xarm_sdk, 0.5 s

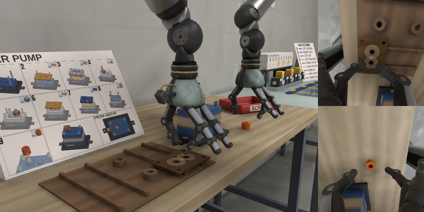R 365 -163 60, 0 1 -100, -100 1 0, 66, tips 0 -42 145, 23 103 129, 0 42 147, -23 101 131. L 343 229 66, 0 1 -100, 100 -1 0, 23, tips 0 21 145, 23 -103 129, 0 -20 146, -23 -103 129. Base. Camera -32 737 287, 65 -73 -21, -75 -66 -1
right.set_servo_cartesian([364.8, -162.9, 59.6, 180.0, 0.6, -90.7])
right.set_gripper_position(448)
right.move_thumb(0.0, -42.5, 145.0)
right.move_index(23.0, 102.8, 128.9)
right.move_middle(0.0, 41.6, 146.8)
right.move_ring(-23.0, 100.9, 130.8)
left.set_servo_cartesian([343.2, 228.9, 66.2, 179.8, -0.3, 89.4])
left.set_gripper_position(158)
left.move_thumb(0.0, 21.2, 144.6)
left.move_index(23.0, -102.6, 129.0)
left.move_middle(0.0, -20.0, 146.4)
left.move_ring(-23.0, -103.1, 128.7)
base.move(0.0, 0.0, 0.0)

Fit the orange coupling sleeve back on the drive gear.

right.set_servo_cartesian([365.8, -162.6, 53.9, 180.0, 0.6, -90.7])
right.set_gripper_position(506)
right.move_thumb(0.0, -43.9, 145.2)
right.move_index(23.0, 102.7, 128.9)
right.move_middle(0.0, 44.5, 147.0)
right.move_ring(-23.0, 103.3, 128.4)
left.set_servo_cartesian([343.1, 228.8, 66.2, 179.8, -0.3, 89.5])
left.set_gripper_position(156)
left.move_thumb(0.0, 21.0, 144.5)
left.move_index(23.0, -102.9, 128.6)
left.move_middle(0.0, -20.1, 146.3)
left.move_ring(-23.0, -103.6, 128.3)
